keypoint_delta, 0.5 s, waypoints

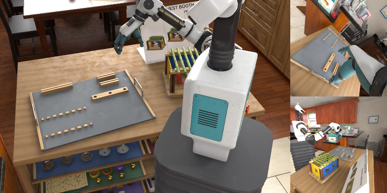R -82 794 1307, 0 100 0, -90 0 -44, 96, tips 15 -12 123, 24 106 124, 7 107 125, -10 40 66, -21 39 60. Base. Camera 1076, -1 64 77, 100 2 0

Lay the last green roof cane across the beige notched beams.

R501500500500500500500499500t500500500i500500500m500500500r500500500l500500500 B500500525
